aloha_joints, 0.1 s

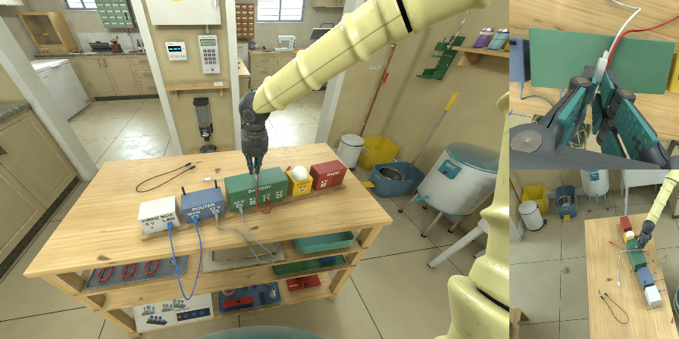R joints 146 19 33 115 -54 -45 60, 682 -86 209, 18 -1 -98, -3 -100 0, 8. Torso joints 631. Base. Camera 136 -12 631, 78 -11 -62, -14 -99 0
[2.554, 0.328, 0.573, 2.013, -0.951, -0.793, 1.051, 0.07, 0.631, 0.000, 0.000, 0.000]

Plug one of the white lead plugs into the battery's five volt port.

[2.607, 0.392, 0.544, 2.173, -1.022, -0.736, 1.008, 0.00, 0.630, 0.000, 0.000, 0.000]
